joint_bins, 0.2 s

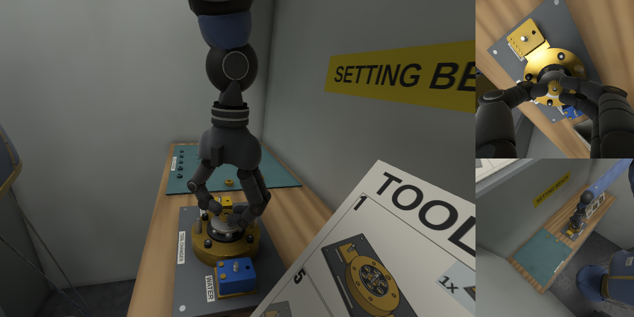R joints 133 56 -135 132 -70 12 -146, 561 -351 75, 0 0 -100, 57 -82 0, 17, tips 0 -22 158, 15 17 160, -15 18 160. Torso joints 617. Camera 394 -649 328, 49 79 -37, 86 -51 5

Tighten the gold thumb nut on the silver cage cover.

126 129 131 128 126 127 203 3 128 128 128 128 127 128 128 128 128 128
